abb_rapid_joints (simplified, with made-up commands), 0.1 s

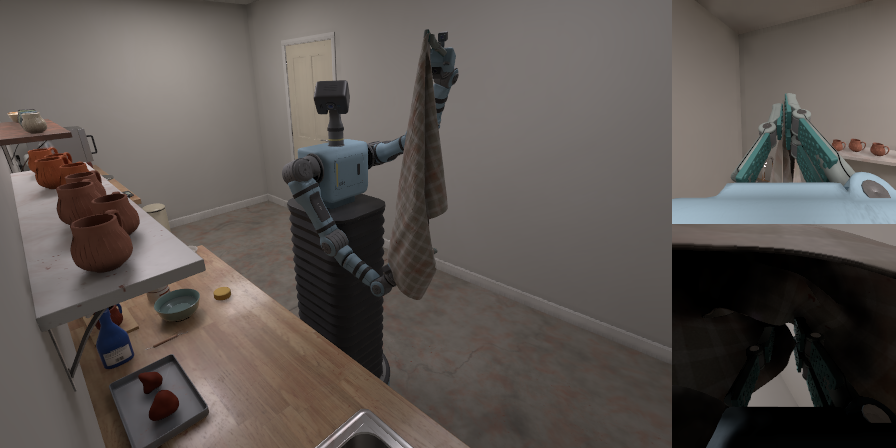R joints 22 -9 46 -21 74 -109, 518 -72 1154, 58 27 77, 81 -28 -51, 24. L joints 105 -12 52 70 -55 158, 495 -84 1748, 31 -87 38, -94 -34 0, 2. Torso joints 481. Camera 1102 -954 1678, -70 60 -39, 67 74 -4
T_ROB_R: MoveAbsJ [22.0,-9.3,45.6,-21.2,73.8,-109.5], v10, fine, tool0;
T_ROB_R: g_MoveTo 24.4;
T_ROB_L: MoveAbsJ [105.2,-12.0,52.4,69.8,-55.0,158.5], v10, fine, tool0;
T_ROB_L: g_MoveTo 1.7;
Set_torso [480.7];

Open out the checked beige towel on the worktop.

T_ROB_R: MoveAbsJ [22.7,-9.8,43.9,-21.3,74.5,-110.3], v80, fine, tool0;
T_ROB_R: g_MoveTo 14.4;
T_ROB_L: MoveAbsJ [105.2,-12.0,52.5,69.7,-55.0,158.6], v10, fine, tool0;
T_ROB_L: g_MoveTo 0.2;
